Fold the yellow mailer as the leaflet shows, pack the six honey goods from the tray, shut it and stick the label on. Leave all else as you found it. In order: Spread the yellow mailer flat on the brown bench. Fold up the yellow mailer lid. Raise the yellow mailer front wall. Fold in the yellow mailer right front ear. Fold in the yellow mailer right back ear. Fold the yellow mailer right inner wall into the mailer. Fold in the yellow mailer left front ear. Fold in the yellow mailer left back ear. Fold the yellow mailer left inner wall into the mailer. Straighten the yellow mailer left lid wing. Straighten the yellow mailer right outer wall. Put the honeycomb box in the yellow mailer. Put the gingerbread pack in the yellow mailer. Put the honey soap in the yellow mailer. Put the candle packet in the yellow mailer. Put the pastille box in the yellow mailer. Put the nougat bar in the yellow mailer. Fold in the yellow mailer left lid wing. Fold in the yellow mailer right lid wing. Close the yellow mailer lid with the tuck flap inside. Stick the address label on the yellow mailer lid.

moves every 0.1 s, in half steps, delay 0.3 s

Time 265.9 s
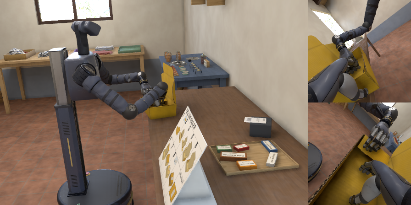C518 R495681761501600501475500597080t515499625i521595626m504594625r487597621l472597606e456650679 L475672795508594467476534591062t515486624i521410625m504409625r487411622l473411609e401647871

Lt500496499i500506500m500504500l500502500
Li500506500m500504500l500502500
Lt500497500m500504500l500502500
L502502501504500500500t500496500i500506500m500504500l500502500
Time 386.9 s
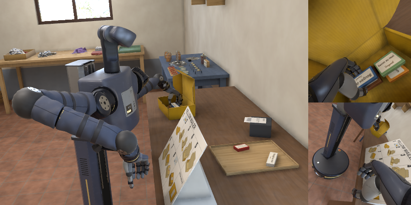C518 R473652499500600500515500599042t515518624i521575626m504575625r488575621l472578609e403568477 L526676771500600500403500476047t515487625i521424626m504425625r487424622l472427609e446645716

hold
hold
L500494500
L500482500
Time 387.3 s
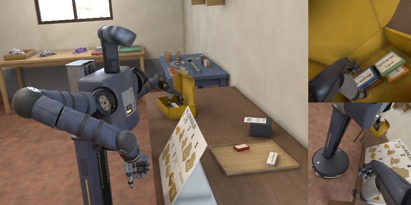C518 R473652499500600500515500599042t515518624i521575626m504575625r488575621l472578609e403568477 L526676771500600500403500476057t515489625i521418626m504416625r488417622l473416609e446645716

L499466497
L497450496
L493438488
L485438466498502499500
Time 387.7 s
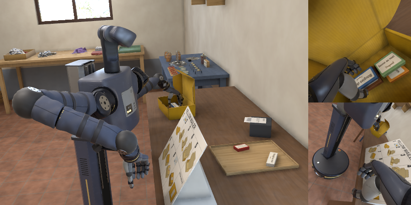C518 R473652499500600500515500599042t515518624i521575626m504575625r488575621l472578609e403568477 L526672771500600500403500476056t515489625i521418626m504417625r488417622l473415609e445644717

L486450442e469492491
L495470418497504501500
L505488402496506500500
L511496399496506500500
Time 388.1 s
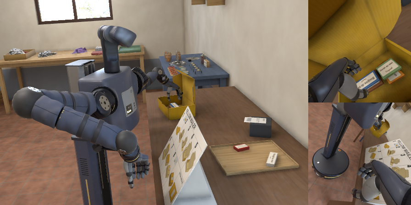C518 R473652499500600499515501599042t515518624i521575626m504575625r488575621l472578609e403568477 L524661766501600500403501477056t515489625i521418626m504418625r488417622l473415609e441641717

L515498401496504500500
L517498401496504500500
L517498401494504499500
L519498402494506499500
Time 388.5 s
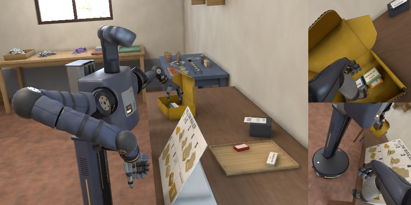C518 R473652499500600500515500599042t515518624i521575626m504575625r488575621l472578609e403568477 L525658746501600498402500480056t515489625i521418626m504418625r488417622l473415609e437644712

L522500404494508499500
L523502407492510498500
L529500408489512499500
L536500408487512498500
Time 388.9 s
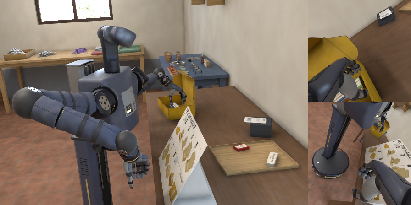C518 R473652499500600500515500599042t515518624i521575626m504575625r488575621l472578609e403568477 L529657724501600495401500484056t515489625i521418626m504418625r488417622l473415609e437647710

L546500415490514497500
L559502424494518499500
L569502431496520500500
L577502437496520500500
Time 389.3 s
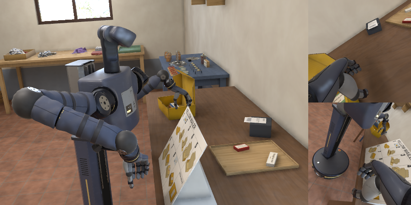C518 R473652499500600500515500599042t515518624i521575626m504575625r488575621l472578609e403568477 L536658704501599487400500492056t515489625i521418626m504418625r488417622l473415609e443649712

L580502441496520500500
L579502438496520498500
L573504436499522497500
L567506430501528498500
